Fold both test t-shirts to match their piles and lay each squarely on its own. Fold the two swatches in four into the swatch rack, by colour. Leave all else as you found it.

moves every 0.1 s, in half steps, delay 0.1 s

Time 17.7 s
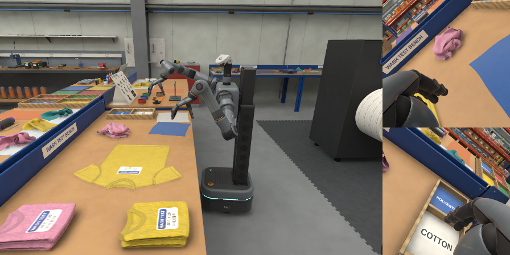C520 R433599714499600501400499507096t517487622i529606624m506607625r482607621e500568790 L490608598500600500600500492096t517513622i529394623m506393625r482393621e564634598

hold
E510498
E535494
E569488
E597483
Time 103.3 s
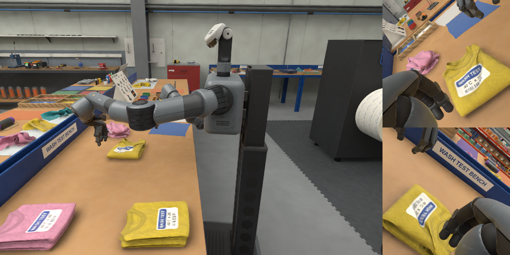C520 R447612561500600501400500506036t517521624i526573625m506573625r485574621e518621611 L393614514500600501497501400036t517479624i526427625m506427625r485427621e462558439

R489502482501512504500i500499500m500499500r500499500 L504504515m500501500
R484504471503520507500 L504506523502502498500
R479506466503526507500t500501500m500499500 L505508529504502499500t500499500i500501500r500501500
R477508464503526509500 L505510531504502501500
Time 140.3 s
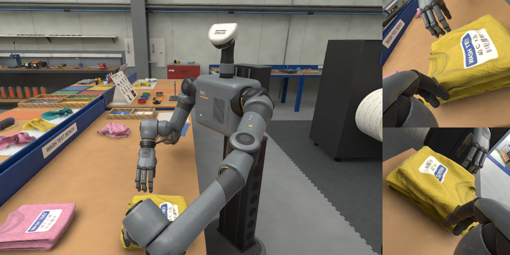C520 R463631454499600499495499400084t517496624i528597625m506596625r483597622e476624557 L473631369500600500547500412083t517503624i528404624m506403625r483404621e541573405

R502448524500506500500 L503450497500492500500
R500452526503508500500t500502500i500498500m500498500r500498500 L503452497500490500500t500498500i500502500m500502500r500502500
R499460527503514500500t500503500i500499500m500499500 L507456499500480500500t500496501i500504501
R499464527500520500500t500511501i500495501m500496500r500497500e510504497 L513462500500472500500t500498500i500503500m500503500
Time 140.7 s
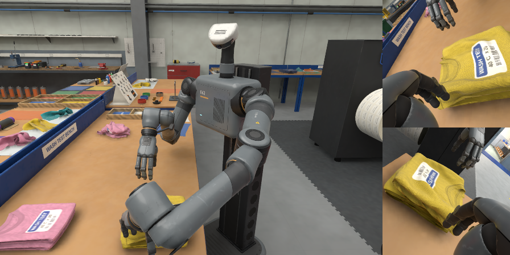C520 R463620460499600500489499401081t517498624i528595625m506596625r483596621e475623557 L474620368500600500553500416081t517502624i528405625m506404625r483405621e547570402

R498466530500524500500t500502500i500498500m500498500 L521468504501468502500t500497500i500503500m500501500r500502500
R495466532500524500500t500506500i500497500m500497500r500496500 L525468506501466502500t500489500i500506500m500503500r500504500
R489468534500522500500t500498499i500502499m500498500r500499500 L528470506500466500500t500498499i500501500m500503500
R485470535500522500500t500501499i500498499m500496500r500496500 L532472508500466500500t500497500i500504500m500503500r500504500
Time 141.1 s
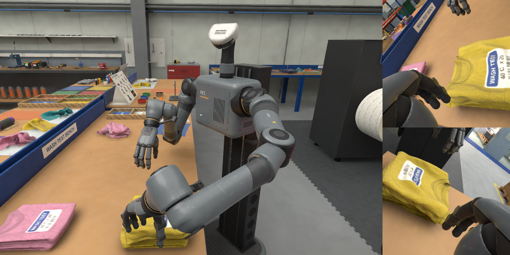C520 R462613466499600499472499404071t517504624i528592625m506593625r483592621e476624557 L478613369500600500573500431069t517495624i527411625m506407624r483408621e562568399

R482472538503524500500i500497499 L536472510501466502500t500488500i499509500m500507500
R480472539503524500500t500503500i500495500m500496500r500496500 L539472510501468502500t500498500i500502500m500505500r500503500
R480474539500522500500t500506500m500498500 L544476510501468502500t500496500i500501500m500502500
R479480538500522500500t500512500i500495501m500497500r500497500 L546478512500468500500t500505499i500498500m500501500r500503500
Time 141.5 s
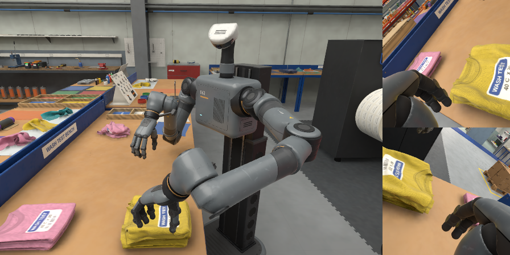C520 R457606476499600499454499411065t517506624i527588625m506588625r484588621e477624558 L488606371499600500589500454059t517490624i527415625m506413625r484412621e583562400

R484486531501518502500t500502500i500498500m500499500 L537484511500474500500
R488490523501512502500t500497500m500499500 L524490511501482502500
R493496511502506499500 L512498506t500501500
L503500500502498499500
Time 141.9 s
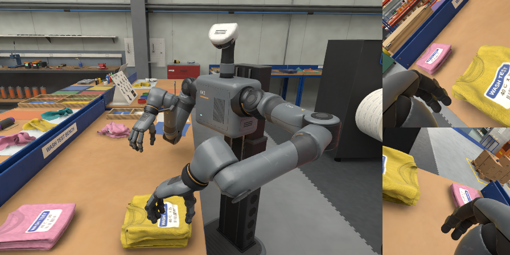C520 R455604481499600500445499416062t517508624i527586625m506587625r484586621e476624559 L494604373499600500595501468062t517493623i527414625m506413625r484414621e593556402

hold
hold
B500500499
B500500493
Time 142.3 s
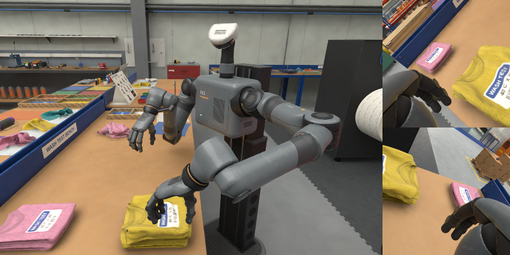C520 R455604480499600500445500416062t517507624i527586625m506587625r484586621e476624558 L494604373500600500595500468062t517493623i527414625m506413625r484414621e592556402

B500500483
B500500470
R497500503 L496500501 B500500458
B500500449
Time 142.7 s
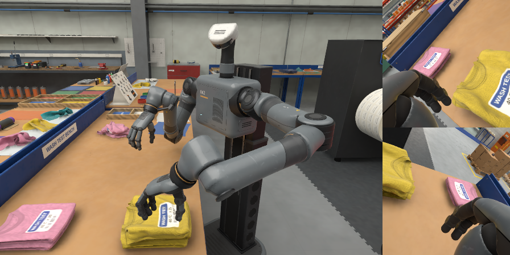C520 R452604486499600500440500420062t517507624i527586625m506587625r484586621e478624562 L484604377499600500593501462062t517493623i527414625m506413625r484414621e587556400

R497500503 L497498503 B500500440
R500500503500502500500 B500500434
R500500503 B500500428
L499500502 B500500424
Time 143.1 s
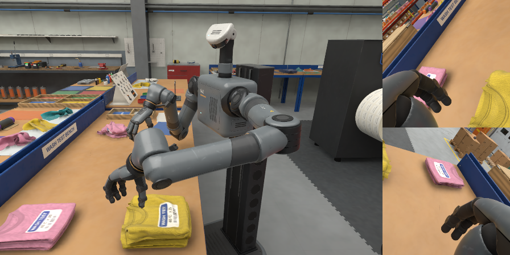C520 R446604506499600500426500433062t517507624i527586625m506587625r484586621e485624574 L457604392500600500584500446062t517493623i527414625m506413625r484414621e564557396

B500500422
L499500502500502500500 B500500421
B500500423
B500500426
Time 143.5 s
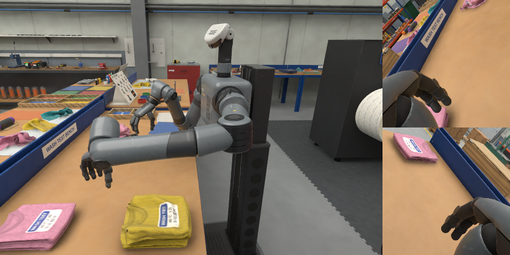C520 R444604532500600501412500452063t517507624i527586625m506587625r484586621e498624589 L428604418500600501568500427062t517493623i527414625m506413625r484414621e533557397

B500500430
B500500438
L502498499 B500500446
R500500498 B500500455
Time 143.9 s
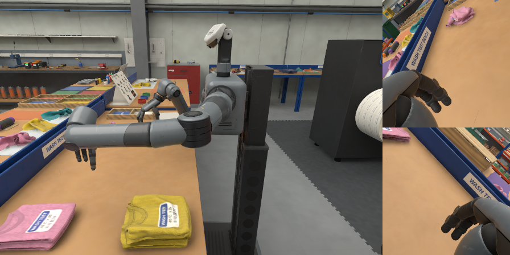C520 R447604556500600501404500472063t517507624i527586625m506587625r484586621e514624600 L407604448500600500551500414062t517493623i527414625m506413625r484414621e501557406

B500500465
L500500498 B500500477
B500500489
R500500496 L502500496500498500500
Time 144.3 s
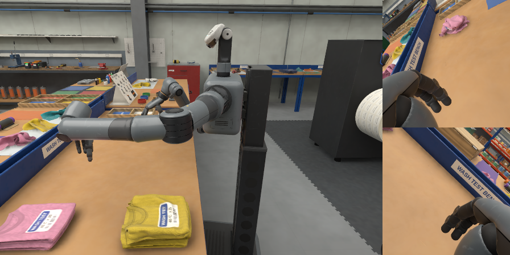C520 R450604563500600501402500480063t517507624i527586625m506587625r484586621e520624603 L402604460500600500544500410062t517493623i527414625m506413625r484414621e493557410

L502500496
hold
hold
R500500502500498500500
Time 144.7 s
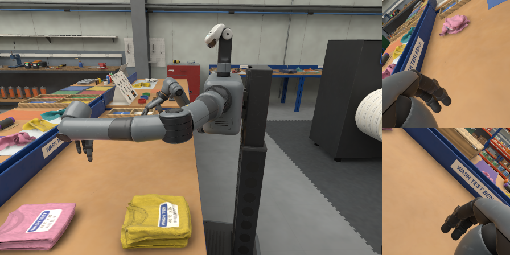C520 R450604563500600501402500480063t517507624i527586625m506587625r484586621e520624603 L402604459500600500545500411062t517493623i527414625m506413625r484414621e492556410

hold
hold
R500500502t500501500m500499500
R490496519
R479494540500498500500r500499500
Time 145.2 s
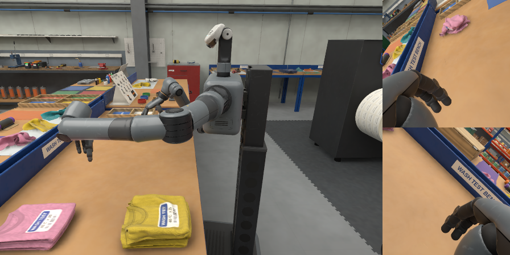C520 R450604563500600501402500479062t517507624i527586625m506586625r484586621e520624603 L402604459500600500545500411062t517493623i527414625m506413625r484414621e493556410

R466490565t500505500i500497500m500499500
R456488582500496500500t500502500i500498500m500498500r500498500
R452486587t500504500i500498500
R452488585500496502500t499500500i500499500m500498500r500498500
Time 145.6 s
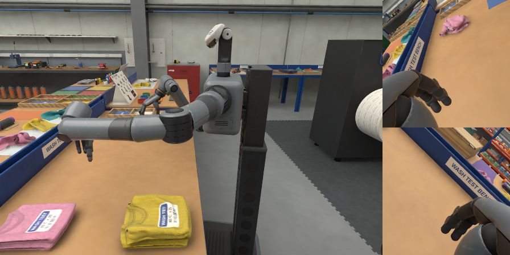C520 R443602576500600501403500477058t517510624i527584625m506585625r484585621e518622606 L402604459500600500545500411062t517493623i527414625m506413625r484414621e493556410

R452488583
R450490581502498502500r500498500e481474542
R453492577502496500500t500504500i500498500m500499500e489464565
R457494576500496500500t500501500m500498500e491466559
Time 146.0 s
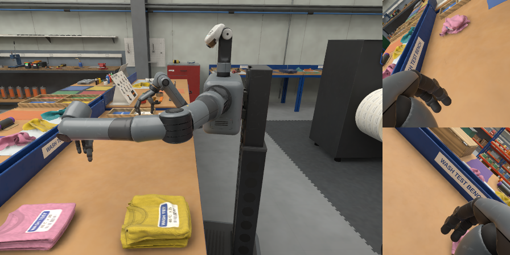C520 R432600594499600501403500474056t517511624i527583625m506583625r484583621e513618613 L402604459500600500545500411062t517493623i527414625m506413625r484414621e493556410

R457496574500498502500t500504500i500498500
R458500572t500499500r500499500
R458498570500506502500t500499500
R460498568500514502500t500499500
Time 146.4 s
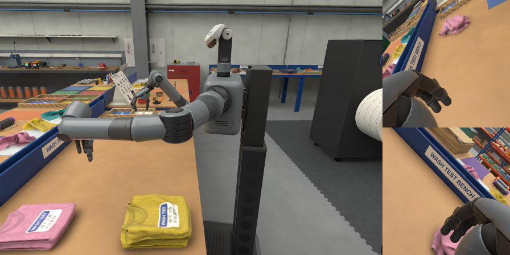C520 R423599610499600501404500472051t517514624i527581625m506582625r484582621e510611622 L402604459500600500545500411062t517493623i527414625m506413625r484414621e493556410

R462500566502524500500
R465504562502532500500
R465508558502534502500
R465512556502534502500
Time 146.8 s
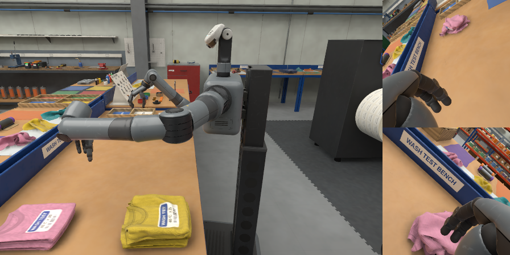C520 R414599625500600501401500488052t517513624i527581625m506582625r484582621e507607625 L402604459500600500545500411062t517493623i527414625m506413625r484414621e493556410

R466516554500536500500
R464516550500534500500
R471514541502528500500
R481512528502520502500
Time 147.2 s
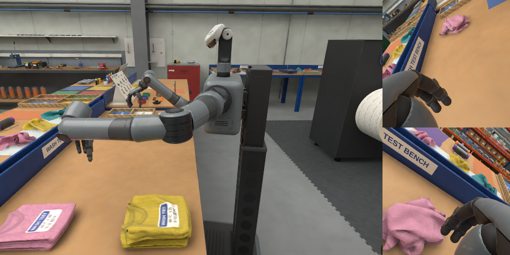C520 R406602637500600500401500513052t517513624i527581625m506582625r484582621e503604625 L402604459500600500545500411062t517493623i527414625m506413625r484414621e493556410

R490506513502510502500
hold
hold
hold
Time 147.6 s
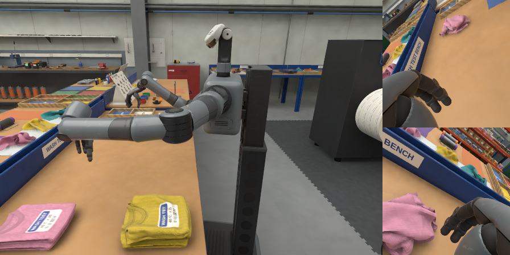C520 R404604640499600501402499522052t517513624i527581625m506582625r484582621e502604625 L402604459500600500545500411062t517493623i527414625m506413625r484414621e493556410

R500500500
L500498504502500502500
L496492514506502505500
L493482525511504509500
L490472537519506514500e500500498
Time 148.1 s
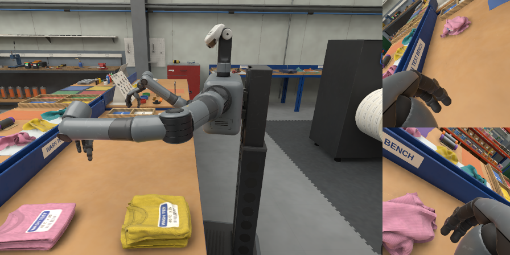C520 R404604640499600501402499522052t517513624i527581625m506582625r484582621e502604625 L402603460498600502544503410062t517493623i527414625m506413625r484414621e493557410

L486462549524506519500e504500498
L481450556528506523500e500506500
L479440560533506526500e500510500
L477428560537502528500e506510499
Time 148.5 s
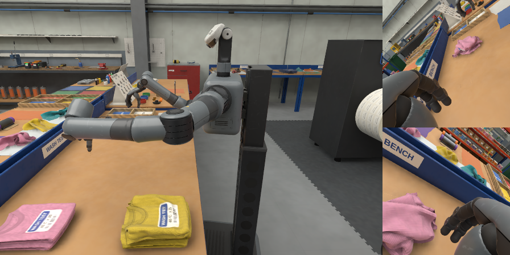C520 R404604640499600501402499522052t517513624i527581625m506582625r484582621e503603625 L398595471486597519538523411062t517493623i527414625m506413625r484414621e493557410

L475420558541496531500e506506497
L470412549543490531500e508506497
L470412537541484529500e504514498
L467418524540480523500e506514499
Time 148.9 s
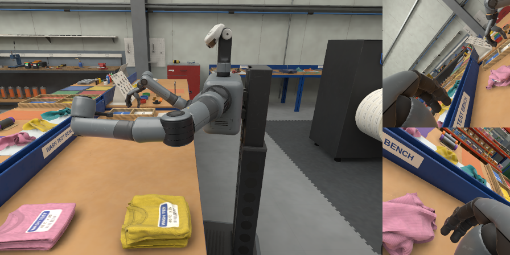C520 R404604640499600501402499522052t517513624i527581625m506582625r484582621e502604625 L392577484465582545531556423062t517493623i527414625m506413625r484414621e494559410

L465428510538474518500e504514498
R500500500 L464446498535468510500e508516497
L465464488530466501500e508514497
L470486480521464492500e508512497
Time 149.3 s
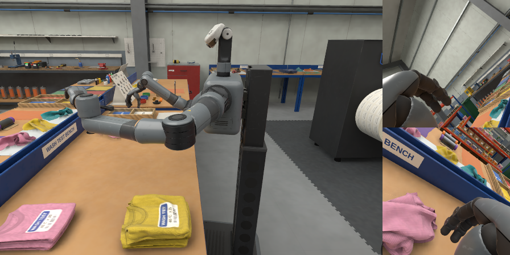C520 R404604640499600501402499522052t517513624i527581625m506582625r484582621e502604625 L384561487445562557535578448062t517493623i527414625m506413625r484414621e495561409

L478504479514464481500
L492520479507464473500e513506495
L508526481498468468500e517502494
L527530489488476462500e519494492
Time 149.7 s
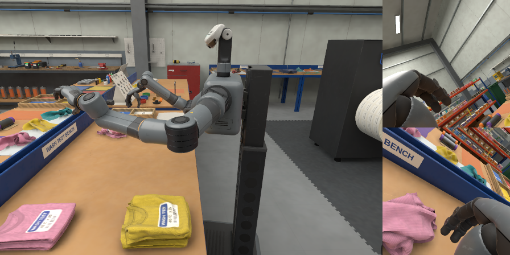C520 R404604640499600501402499522052t517513624i527581625m506582625r484582621e502604625 L379561482439563549556577470062t517493623i527414625m506413625r484414621e497563409

L547532497482482460500e515488494
L560536503478488459500e515486494
L570538506476496461500e515482494
L578542507474500461500e511478495
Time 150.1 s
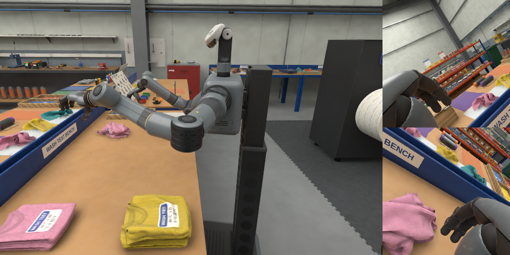C520 R404604640499600501402499522052t517513624i527581625m506582625r484582621e502604625 L389569481455583533579554472062t517493623i527414625m506413625r484414621e501561407

L582542507472504463500e509480495
L582538507474508467500e506486497
L578534505475510469500e508488497
L570526502479510473500e508486497
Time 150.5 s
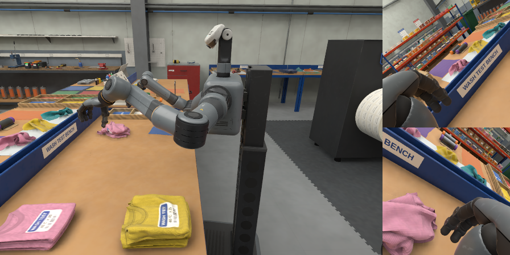C520 R404604640499600501402499522052t517513624i527581625m506582625r484582621e502604625 L407578482479597516589525462062t517493623i527414625m506413625r484414621e504558406

L561522499480510478500e506490497
L546516499484508482500e500492500
L532510500489506487500
L516504500495504493500
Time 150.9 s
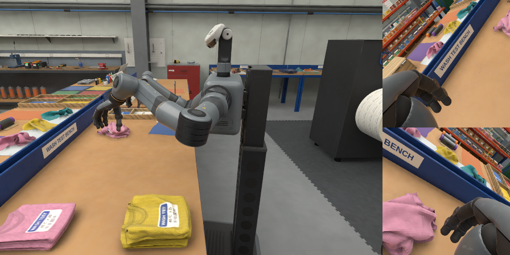C520 R404603640499600501402499522052t517513624i527581625m506582625r484582621e502604625 L421583482496600503589504454062t517493623i527414625m506413625r484414621e505556406

L506502499
hold
hold
hold
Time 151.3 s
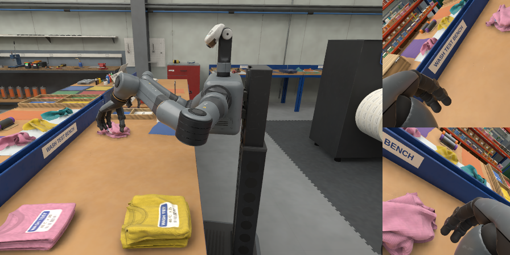C520 R404604640499600501402499522052t517513624i527581625m506582625r484582621e502604625 L423584481499600500588501452062t517493623i527414625m506413625r484414621e505556406

Rt500499500i500501500
Rt500493501i501508502m500504501r501492497
Rt500484500i501514501m500513501r502473486
Rt500479499i502520499m500521500r503463467
Rt501482497i501514498m500520499r502470457
Ri501510498r501486465
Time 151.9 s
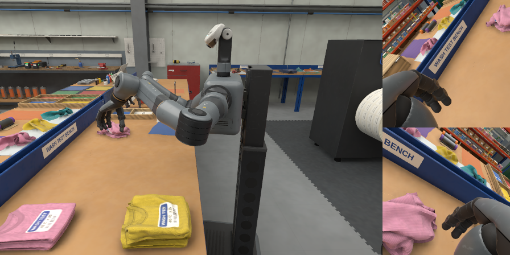C520 R404604640499600501402499522081t516497624i528597626m506594626r487554605e502604625 L423584481499600500588501452062t517493623i527414625m506413625r484414621e505555406

hold
Rt500499500r500499493
Rr500500495
Rr500501496
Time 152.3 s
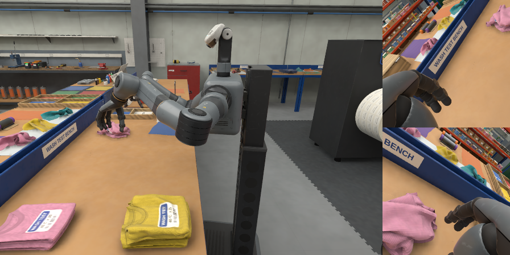C520 R404604640499600501402499522096t517487622i529606623m506606625r487539570e502604625 L423584481499600500588501452062t517493623i527414625m506413625r484414621e505555406

Rr500501498
Rt500502500i500497501
R501504490500498500500t500502501
R501510474500492500500t500507502i499494502m500496500r500500499
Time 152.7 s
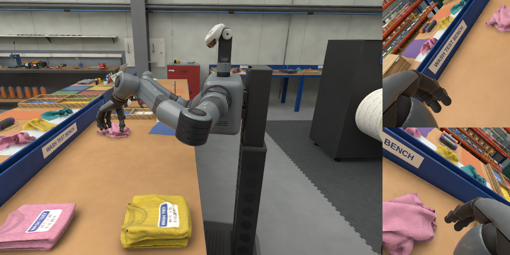C520 R404604640499600501402499522096t517487622i529606623m506607625r487540567e502604625 L423584481499600500588501452062t517493623i527414625m506413625r484414621e505555406

R501518456500484500500t500505502i499494501m500498500r500499500
R501524442500478500500t500506501i499494500m500495500r500499500
R501528436500474500500t500510500i499491500m500491500r500500501
R501530438500472500500i500496500m500488500r500501500
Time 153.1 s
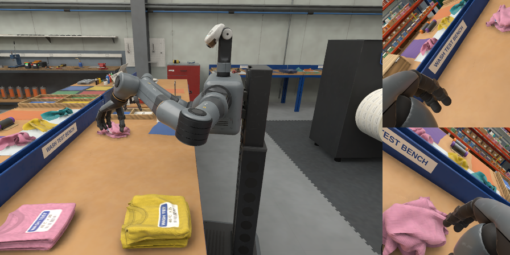C520 R404607632499600502401499512091t517493624i528598625m506603625r487540567e504606623 L423584481499600500588501452062t517493623i527414625m506413625r484414621e505555406

R501530442498472500500i499493500m500488500
R500534448498474500500t499507499i499491500m500488500
R499534456500474500500t499511500i499490500m500488500
R498536462500474500500t500512500i499489500m500489500
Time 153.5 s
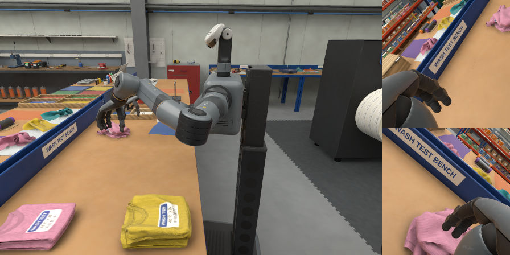C520 R404614619499600501400499491068t517504624i527588625m506588625r487541567e506610620 L423584481499600500588501452062t517493623i527414625m506413625r484414621e505555406

R497538470500478500500t500511500i499490500
R497540475500484500500t500508500i500495500m500495500
R495540477500488500500t500502500i499494500m500495500
R490540481498492500500t500503500m500495500
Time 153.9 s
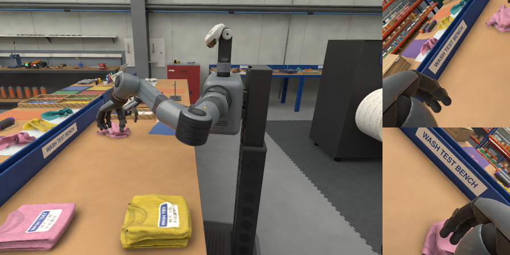C520 R403622612499600501403499475043t517517624i526576625m506577625r487541567e507611619 L423584481499600500588501452062t517493623i527414625m506413625r484414621e505555406

R486542484500494500500t500503500i499494500m500495500
R483544486500496500500t500504500m500495500
R483540488500496500500t500505500i500496500m500495500
R485536492500496500500t500505500
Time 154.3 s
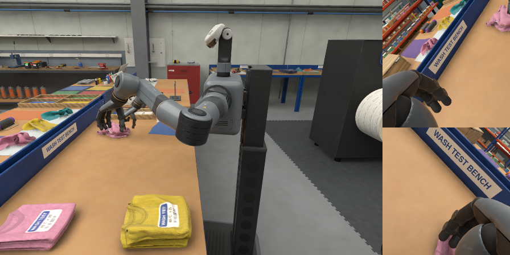C520 R400633608499600501405500469032t517521624i526570625m506570625r487541567e507613616 L423584481499600500588501452062t517493623i527414625m506413625r484414621e505555406

R486530498t500504499i500497499m500498499
R488524503500498502500t501509498i500495499m500495499r500500498
R489520505t500501500i500500499m500501500r500499500
R489518509i500502501m500501501r500500501
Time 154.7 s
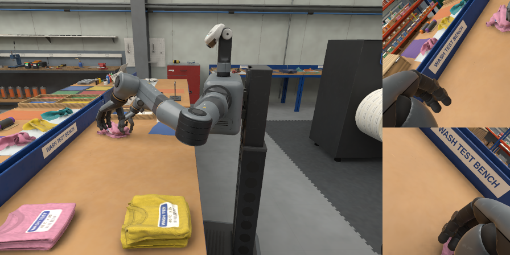C520 R397638607499600501405499468023t517527623i525566624m506566624r487541566e506612616 L423584481499600500588501452062t517493623i527414625m506413625r484414621e505555406

R489514509i500503501r500500501
R493508507
R497504506
hold
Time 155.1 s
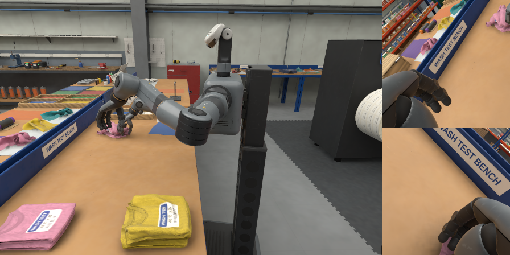C520 R395642609499600501405499467025t517526624i525568625m506567625r487540567e504612615 L423584481499600500588501452062t517493623i527414625m506413625r484414621e505555406

hold
hold
R498502500
R498506500
R496510502
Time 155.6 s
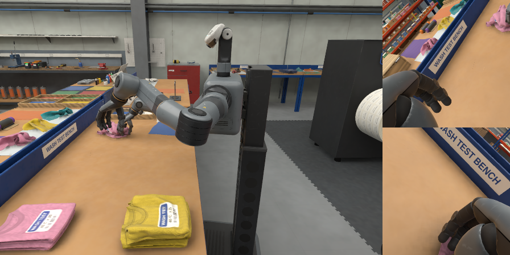C520 R395642609499600501405499467025t517526624i525568625m506567625r487540567e504612615 L423584481499600500588501452062t517493623i527414625m506413625r484414621e505555406

R496512504
R496512502
R498512502
R498510504
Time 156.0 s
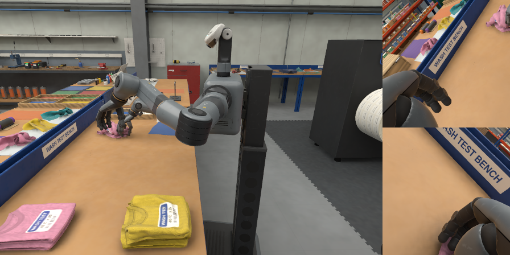C520 R394644610499600501405499467025t517526624i525568625m506567625r487540567e504611615 L423584481499600500588501452062t517493623i527414625m506413625r484414621e505555406

R498506502
hold
Rm500501500
R500504502
hold
Rm500502500
